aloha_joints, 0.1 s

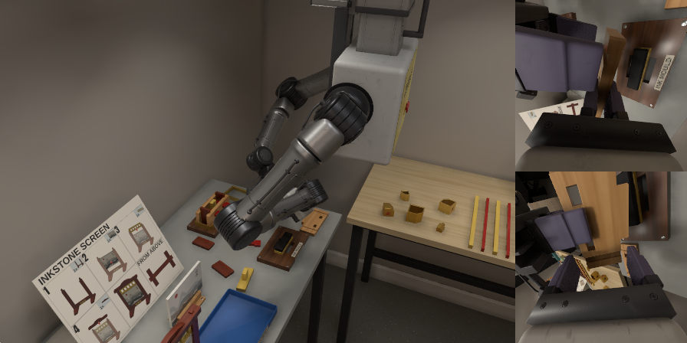R joints 59 19 -109 100 101 -61 0, 243 8 167, -66 22 -72, 68 -23 -70, 76. L joints 40 30 -119 129 -18 -90 9, 229 68 160, 62 -20 -76, -73 22 -65, 13. Torso joints 560. Base. Camera -161 1259 1114, 32 -78 -53, -93 -38 0
[0.693, 0.531, -2.069, 2.247, -0.317, -1.575, 0.158, 0.14, 1.021, 0.339, -1.894, 1.745, 1.771, -1.070, -0.003, 0.81, 0.560, 0.000, 0.000, 0.000]

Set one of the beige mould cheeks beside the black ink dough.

[0.696, 0.526, -1.991, 2.230, -0.026, -1.524, 0.181, 0.00, 1.056, 0.393, -1.935, 1.828, 1.665, -1.039, 0.040, 0.84, 0.561, 0.000, 0.000, 0.000]
